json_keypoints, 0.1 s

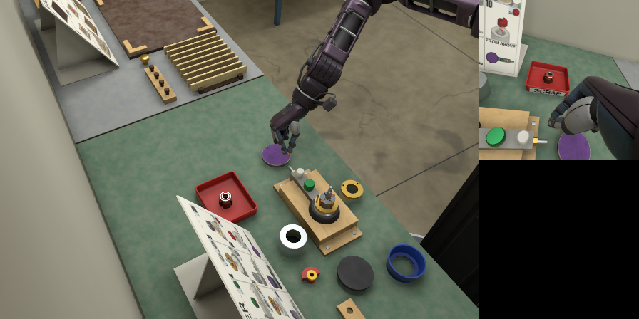R 461 -339 117, 5 36 -93, 91 -40 -10, 0, tips 13 33 105, 14 45 106, 5 37 56, -8 34 50, -18 34 45. Base. Camera 871 156 861, -31 -55 -78, -87 49 0
{"arm": {"points": [454.9, -382.2, 229.1, 451.8, -334.8, 118.5, 470.0, -342.7, 116.4], "thumb": [12.5, 33.4, 104.7], "index": [13.7, 44.6, 105.9], "middle": [5.5, 37.3, 55.9], "ring": [-7.8, 34.4, 50.2], "little": [-17.6, 34.5, 45.2]}, "base": [0.0, 0.0, 0.000]}

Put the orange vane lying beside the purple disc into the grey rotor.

{"arm": {"points": [442.4, -367.7, 229.3, 444.8, -304.6, 126.7, 463.7, -310.8, 125.3], "thumb": [13.2, 39.8, 102.2], "index": [14.7, 36.9, 103.8], "middle": [5.5, 36.8, 56.2], "ring": [-7.9, 34.0, 50.8], "little": [-17.2, 34.1, 45.6]}, "base": [0.1, -0.1, 0.000]}
